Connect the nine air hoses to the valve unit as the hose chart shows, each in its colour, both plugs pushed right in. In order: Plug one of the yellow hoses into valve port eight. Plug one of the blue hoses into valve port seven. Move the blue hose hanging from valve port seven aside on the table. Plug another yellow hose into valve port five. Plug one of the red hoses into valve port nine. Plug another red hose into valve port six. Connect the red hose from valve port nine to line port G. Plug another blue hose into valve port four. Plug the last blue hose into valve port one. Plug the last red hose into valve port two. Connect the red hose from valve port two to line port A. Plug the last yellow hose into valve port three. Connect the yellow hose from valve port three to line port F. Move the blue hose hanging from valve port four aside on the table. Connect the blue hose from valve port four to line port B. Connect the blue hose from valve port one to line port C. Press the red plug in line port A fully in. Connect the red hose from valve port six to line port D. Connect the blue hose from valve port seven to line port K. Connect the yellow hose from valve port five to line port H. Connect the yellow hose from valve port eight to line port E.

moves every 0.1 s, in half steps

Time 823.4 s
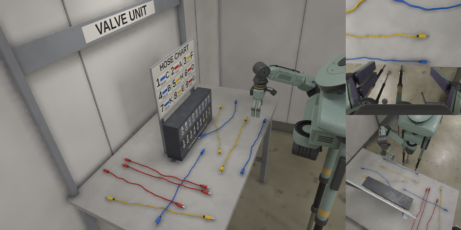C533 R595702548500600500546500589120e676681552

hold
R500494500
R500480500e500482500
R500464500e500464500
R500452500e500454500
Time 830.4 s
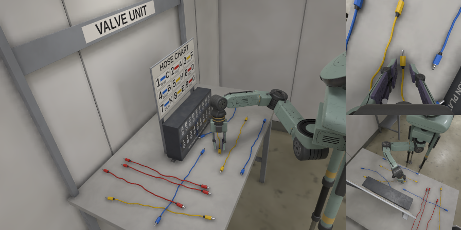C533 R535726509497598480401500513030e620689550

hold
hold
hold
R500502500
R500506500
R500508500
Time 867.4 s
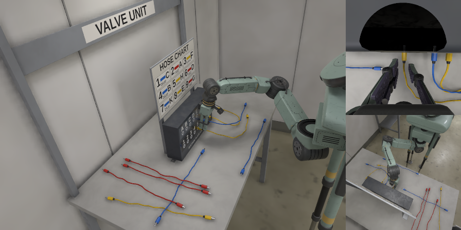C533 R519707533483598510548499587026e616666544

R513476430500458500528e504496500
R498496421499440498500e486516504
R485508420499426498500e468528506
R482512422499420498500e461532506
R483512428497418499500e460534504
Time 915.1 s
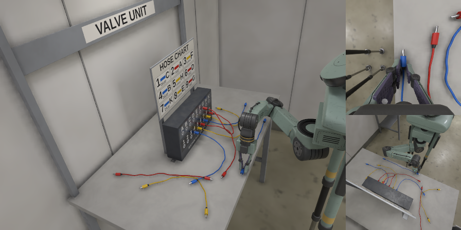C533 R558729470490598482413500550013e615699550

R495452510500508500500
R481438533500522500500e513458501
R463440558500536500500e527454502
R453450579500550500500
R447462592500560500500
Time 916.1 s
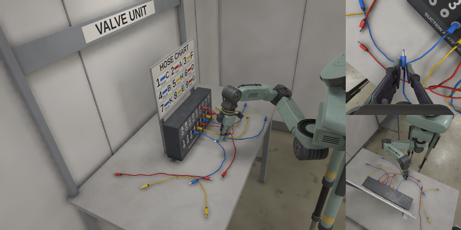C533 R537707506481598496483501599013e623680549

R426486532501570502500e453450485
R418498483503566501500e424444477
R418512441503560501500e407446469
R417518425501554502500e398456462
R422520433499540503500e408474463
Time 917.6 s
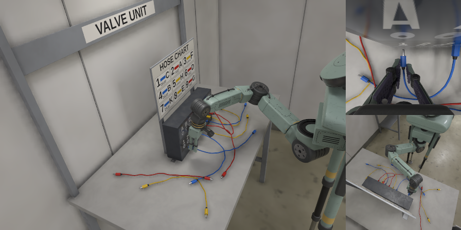C533 R501712496482598510550500587013e588667536

R492500505
R489500505501502497500
R489500505
R490500504500500500500
R490500506
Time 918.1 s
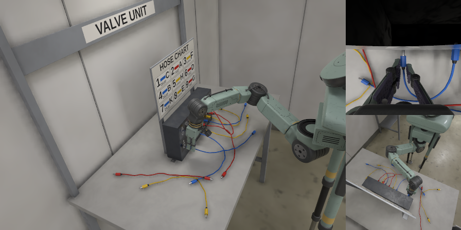C533 R499712497484598510550500586013e586667535

R490500506
R488500507
R486500509501500502500e498494497
R486500509502500503500
R486500509503500505500
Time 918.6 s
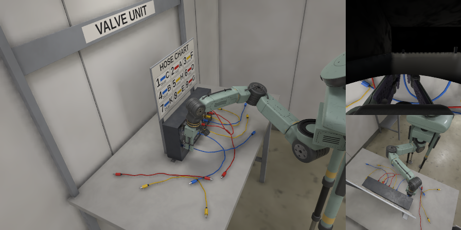C533 R497712498484598510550500587013e585667535

R483500511
R483500511
R490500506
R498500501501500502500
R500500500500500500500
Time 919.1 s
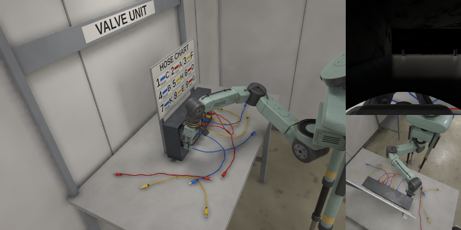C533 R496712499483598510550499587013e585667534

hold
hold
R500500500500500500512
hold
hold
hold
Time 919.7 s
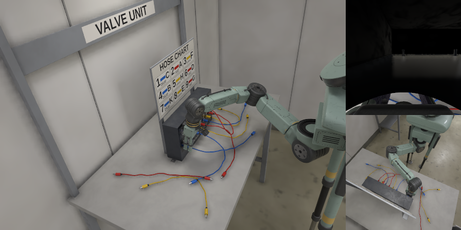C533 R496712499483598510550500587026e585667534

hold
hold
R504494500
R511474495
R518456487500494500500
R528454473500478500500
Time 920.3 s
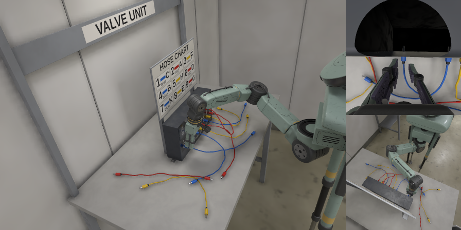C533 R499706497483598510547500588026e586665534

R531470464500458500508e518494505
R523488462500436500500e511510510
R512502462499422498500e497528511
R505508466499416498500e489536509
R504510469499416498500e488538507
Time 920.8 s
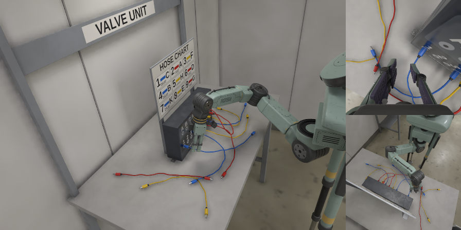C533 R503704488481598499492500600034e587669537

R504510469500416500500e484540505
R504510472500416500500e479538501
R505510473500416500500e477536498
R505510473500416500500e475532494
R505510473500414500500e473528491
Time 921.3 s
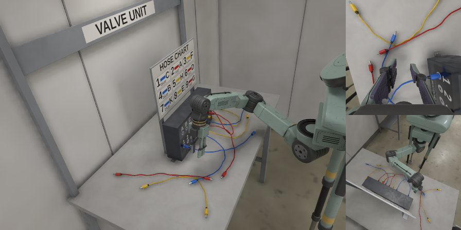C533 R504706480488598485419500559034e582679537

R505512473499416498500e478504488
R506512475499416498500e480496487
R506510475500416500500e480486484
R504512476500414500500e478482481
R504512476500414500500e479474478
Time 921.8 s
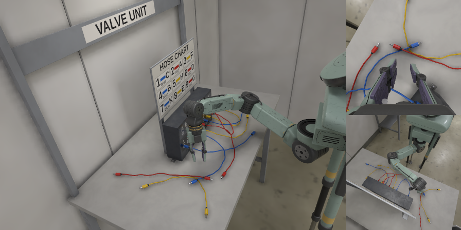C533 R506710473504598481401501483034e576678533

R506512475500418500500e477484479
R506512475498418501500e476484477
R505514473498416501500e472490475
R505516473500416500500e473486472
R505518473500420500500e473488472
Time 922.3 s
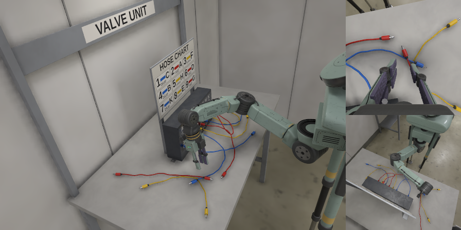C533 R507713466516598488441500419034e569673526

R504520476500430500500e475494475
R505522478500442500500e482488478
R503524482500458500500e490488485
R503524489500478500500
R501522494
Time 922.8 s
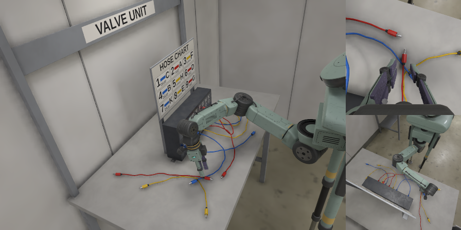C533 R508720461520598496477501403034e565672521

R501514497
hold
R500502500
hold
hold
R503514501501506509500
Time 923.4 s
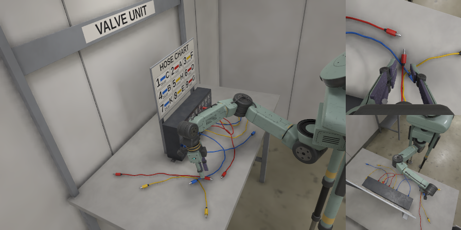C533 R508721461519598496476500403034e565673521

R504528500501512513493
R504532500502512511500
R503528498503508508491e508502509
R502520499e506498506
R501510502
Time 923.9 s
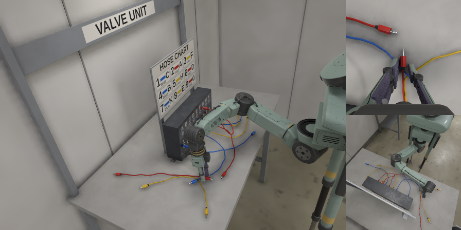C533 R509728461511599496469500405024e568674525

hold
R500502500
R500500500500500500476
hold
hold
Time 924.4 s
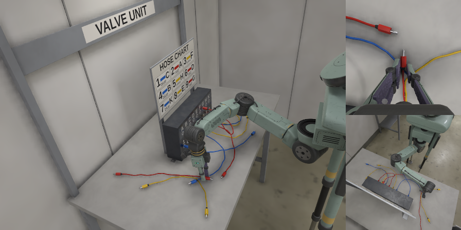C533 R509729461511599496469500405014e568674525

hold
hold
hold
hold
hold
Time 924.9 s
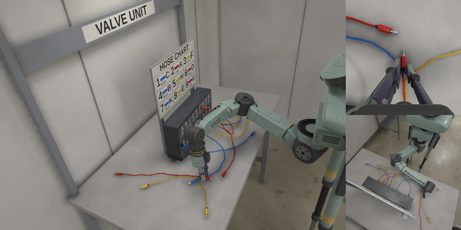C533 R509729461511599496469500405013e568674525

hold
R501476497500504500500
R504448495500508500500
R514424482500522500500e510454489
R523414469500538500500e515442486
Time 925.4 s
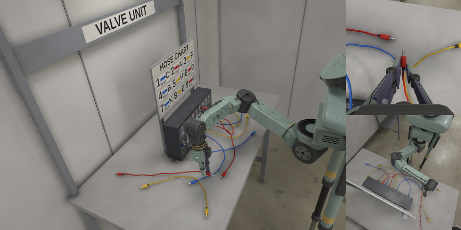C533 R511717458510599495458500409013e569669524

R532410454499552498500e515440483
R540412444498560497500e511454484
R543416440498566497500e505468485
R543418440498570497500e500476486
R540424447496572498500e499482487
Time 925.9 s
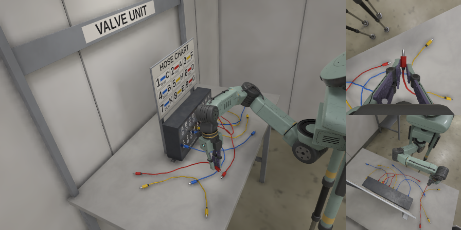C533 R522694444507599488414500448013e571658520

R540424447497576499500e491490486
R537426450494574502500e491492486
R536424456489576502500e502486492
R532430480483578506500e517496513
R522442509479578508500e540498534
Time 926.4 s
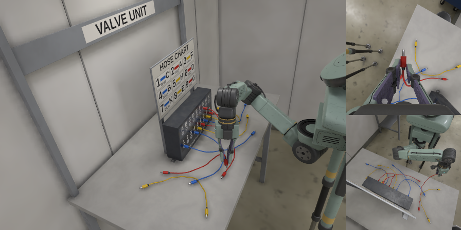C533 R531674434491597479401494516013e572654519

R503476546485580502500e555496543
R484510572496578493500e541510538
R475532584501578487500e532514532
R471542585506578487500e539498525
R471542582505576490500
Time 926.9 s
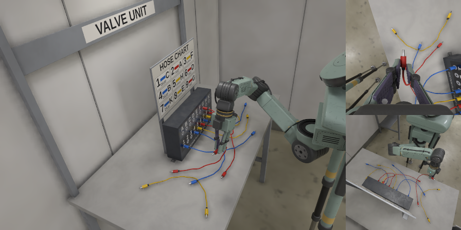C533 R526679454484598487436500577013e584655528

R471542585504576495500e529512524
R470544587502576499500e527522528
R471546585500574500500e537510524
R470544587501572502500e542498518
R469544590501568502500e535504518
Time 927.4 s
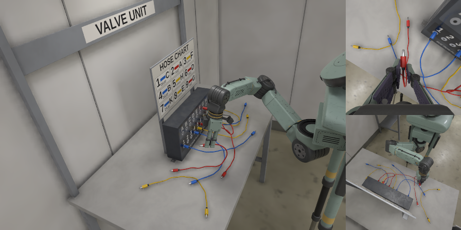C533 R519690474481598499494500600013e593658534

R468548596499566503500e517530523
R465550595499562503500e509538522
R468550591501554502500
R470548580503542501500
R475550561503524501500
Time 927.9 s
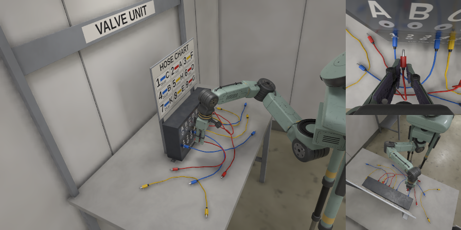C533 R510703499482598509545500589013e597664539

R476552541501508502500
R483542522
R489528509501500502500e499510503
R496514500
R500504500
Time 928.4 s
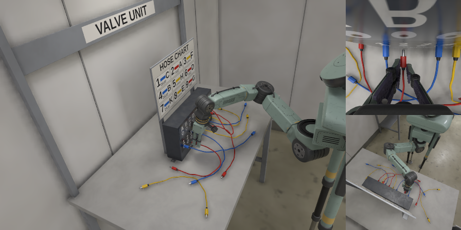C533 R506713505481598511549500587013e596669540

R500500500
hold
hold
hold
hold
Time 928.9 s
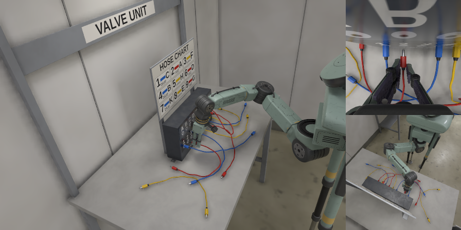C533 R506713505481598510549500587013e596669540

R497500502
R493500504499502498500
R492500505
R490500506
R490498506
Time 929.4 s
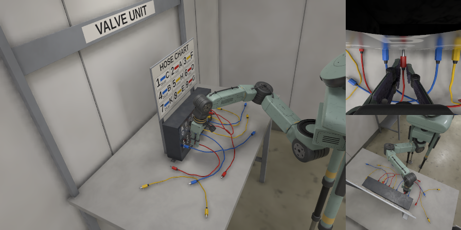C533 R504712506482598510550500587013e595669540

R489500505
R489500505
R490500506
R488500507
R486500509
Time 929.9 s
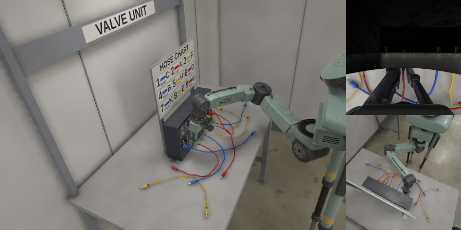C533 R502712507482598510549500587013e593670539

R486500509502500503500
R483500511
R483500511
R486500509
R497500502501502502500
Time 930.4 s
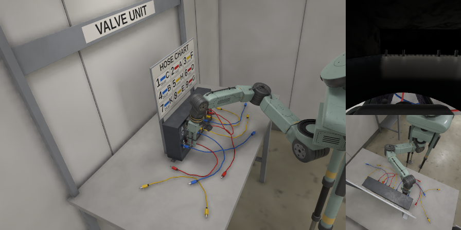C533 R501712508482598510549500587013e592670539

R500500500
hold
R501500502500500500500
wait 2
R500500500500500500512
hold
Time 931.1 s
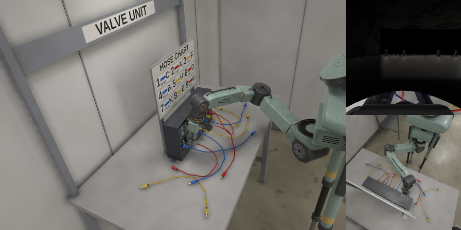C533 R501712508482598510549500587013e592670539

hold
hold
R502496499
R508476495e505484497
R516458485e507470493
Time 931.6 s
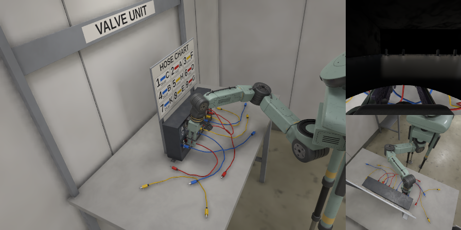C533 R502711508482598510549500587026e593669539

R518454458499500498500e496468486
R509466428498502497508e476472477
R488488401496502493500e443480462
R465512388494502490500e417492451
R446528385494502490500e400502438
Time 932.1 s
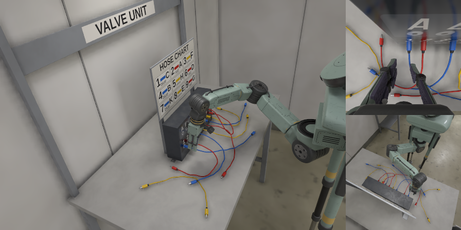C533 R501705487487599507550500586034e583663531

R435536401494504490500e403512436
R424538454495504492500e420524444
R414540502496502493500e436532455
R423542527495502496500e452534469
R444542531496500498500e470530483
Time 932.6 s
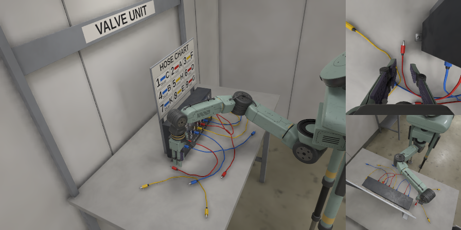C533 R483713476495600504552499585034e562669517

R467536523
R486528511
R496518505
R499510503
R499504503
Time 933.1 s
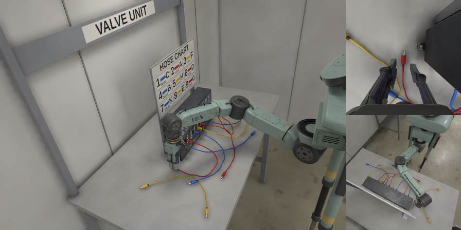C533 R476721479496600502552500585034e560673516

hold
hold
hold
R502516499500506500500
R503530498500510500493
R503534498500510500500
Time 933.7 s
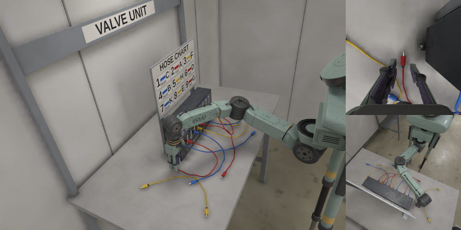C533 R477724479495600503555500583033e560675517

R503528498500506500491
R502520499
R500512500500502500500
hold
hold
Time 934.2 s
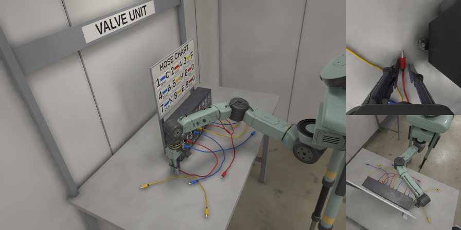C533 R477729479496600503558500581024e560677518

R499500498500500500476
hold
hold
hold
hold
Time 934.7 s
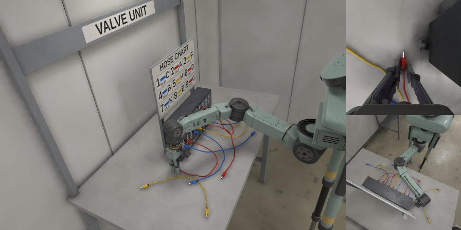C533 R477729479496600503558500581014e560677518

hold
hold
hold
R503478501e502482496
R510454496
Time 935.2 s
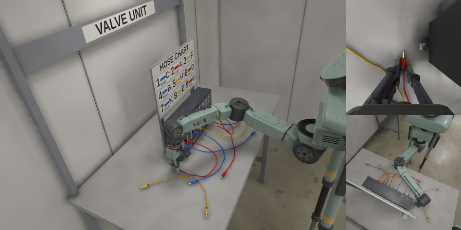C533 R477729479496600503558500581013e560676518

R533438481500498500500
R558436468500496500500
R578434477502492499500e545458526
R589432496499490498500e557458535
R582424529499490498500e564462538
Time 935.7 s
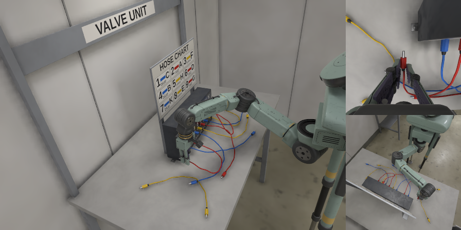C533 R491712474495600504555500584013e570665523

R561422559498492497500e561470533
R544424569500494496500
R531432568501494497500
R512448564
R494470554
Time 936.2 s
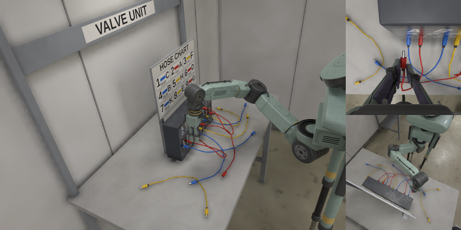C533 R504692491495600502549500587013e582660529

R483490537
R482502521
R486504509
hold
hold
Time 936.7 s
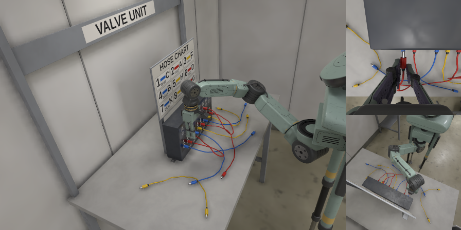C533 R500691496496600503549500587013e581660529

hold
R498500501
R493500504
R492500505500498500500
R490500506e498496497
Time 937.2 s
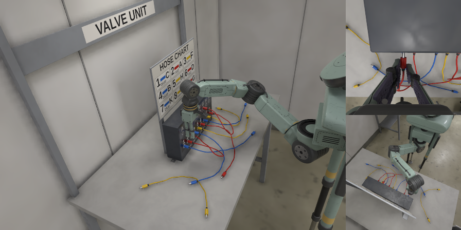C533 R499691497496600503549500587013e580660528

R489500505
R489500505
R490502506
R488500507
R488500507
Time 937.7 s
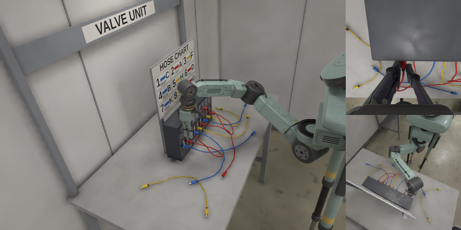C533 R497691498496600502548500588013e579660527

R486500509
R488500507502500503500
R485500510503500505500
R483500511
hold
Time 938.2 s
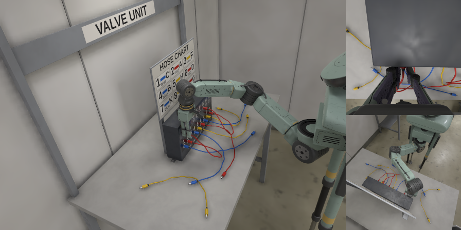C533 R495691499496600503548500588013e577660526

R497498502499502503500
R501498502499502503500
R503498501
R503498501500500500500
hold
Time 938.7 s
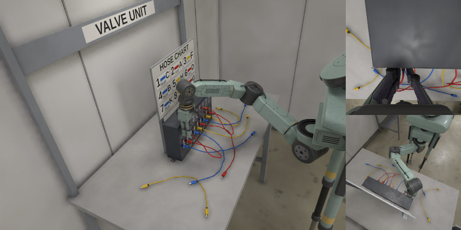C533 R495691499495600502548500588013e578661527

hold
R500498500500502500512
hold
hold
R502500499
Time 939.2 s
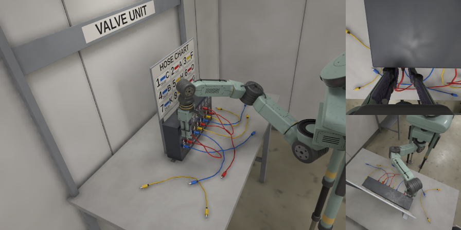C533 R495691499495600502549501587024e578661527

hold
hold
R502492499
R510472494
R521456480500494500500e509472492
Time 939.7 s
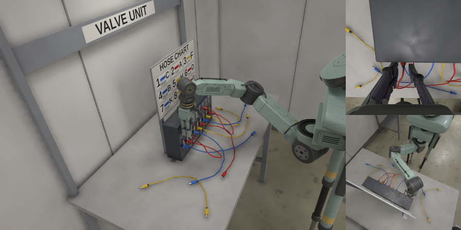C533 R496687498495600502548501588025e578660527

R532458456501486502500
R535474431501474502508
R523502410502460503500
R513524400502446503500e478512491
R509536402502438503500e473520491
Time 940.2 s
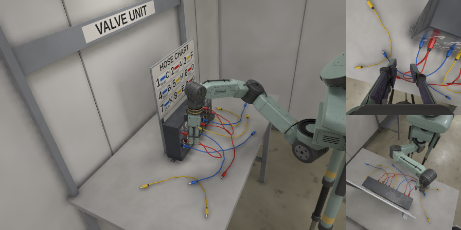C533 R503686477491600502515499599033e577657525

R508538408500434504500e469528491
R507540413498432504500e467534492
R506542416498432504500e466536491
R508544415496430505500e465540489
R508542415496430505500e463542486
